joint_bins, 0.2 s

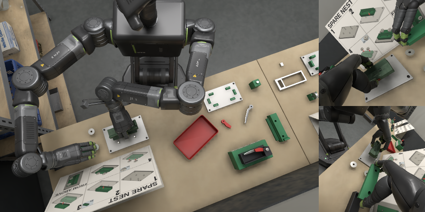R joints 112 44 -96 58 133 -99 -92, 552 -293 84, 0 0 -100, -35 94 0, 96, tips 15 -14 122, 22 113 120, 5 112 123, -12 107 122, -29 105 102. L joints 115 -9 -93 94 68 -107 119, 453 -117 71, 10 4 -99, -93 -36 -11, 34, tips 15 -24 124, 23 -73 125, 6 -73 125, -10 -43 56, -22 -42 51. Torso joints 177. Base. Camera 574 45 1009, -23 0 -97, -1 100 0

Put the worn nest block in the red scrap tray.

128 128 128 128 128 128 128 255 128 128 128 128 128 128 128 128 128 128 128 128 128 128 128 129 128 129 128 129 127 127 50 128 128 128 128 128 128 128 128 128 128 128 128 128 128 128 128 128 128 128
